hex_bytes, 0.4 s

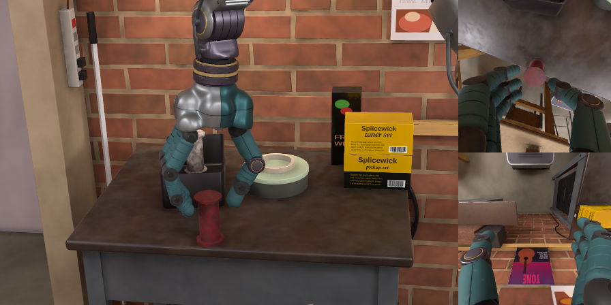R 622 457 1568, 0 100 0, -98 0 17, 202, tips 0 -119 232, 37 116 235, 0 116 235, -37 116 235. L -66 644 1356, -10 100 -2, 98 10 17, 68, tips 0 49 232, 37 -47 234, 0 -47 235, -37 -47 234. Camera 1690, -2 38 93, 100 4 0

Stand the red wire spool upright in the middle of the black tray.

8018028008008007FF0008008008008008008008008008008008008007FB8168E38008007FFA9A800800800800800800800800800800800800
